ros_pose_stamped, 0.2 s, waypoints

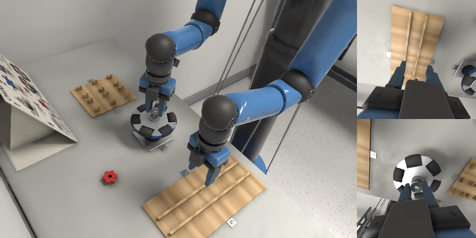R 471 -54 135, -1 -1 -100, 50 -86 0, 31. L 512 204 137, -1 0 -100, 1 -100 0, 52. Base. Camera 908 463 796, -51 -48 -71, -76 64 11
right_pose: {position: {x: 0.4707, y: -0.0538, z: 0.1348}, orientation: {x: 0.965, y: 0.260, z: -0.005, w: 0.002}}
right_gripper: {position: 0.0308}
left_pose: {position: {x: 0.5122, y: 0.2039, z: 0.1368}, orientation: {x: -1.000, y: -0.004, z: 0.003, w: 0.000}}
left_gripper: {position: 0.0523}
base: {forward: 0.0000, left: 0.0000, turn_left: 0.000}

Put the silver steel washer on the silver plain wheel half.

right_pose: {position: {x: 0.4707, y: -0.0545, z: 0.1350}, orientation: {x: 0.965, y: 0.260, z: -0.002, w: 0.000}}
right_gripper: {position: 0.0224}
left_pose: {position: {x: 0.5114, y: 0.2028, z: 0.1374}, orientation: {x: -1.000, y: -0.004, z: 0.002, w: 0.001}}
base: {forward: 0.0000, left: -0.0001, turn_left: 0.000}
